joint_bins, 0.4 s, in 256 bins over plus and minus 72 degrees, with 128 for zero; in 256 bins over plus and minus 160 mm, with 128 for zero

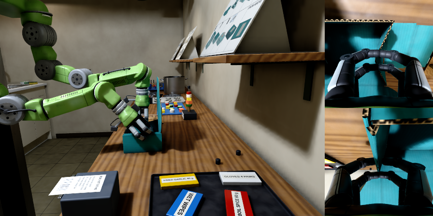R joints -16 -18 49 72 10 -73 -55, 598 -85 70, 68 4 -73, -6 100 0, 9, tips 19 -11 128, 18 14 126, -18 6 129, -18 -5 129. L joints -9 8 53 38 46 -128 -33, 554 119 59, -3 0 -100, -4 100 0, 0, tips 18 7 127, 18 -4 128, -18 -6 128, -18 5 128. Torso joints 737. Base. Camera 650 -910 361, 0 98 -21, 100 -1 -3

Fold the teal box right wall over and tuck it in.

127 119 130 140 121 137 128 0 128 128 128 128 128 128 128 128 128 128 128 128 128 126 129 129 128 127 128 0 128 128 128 128 128 128 128 128 128 128 128 128 128 128 128 128
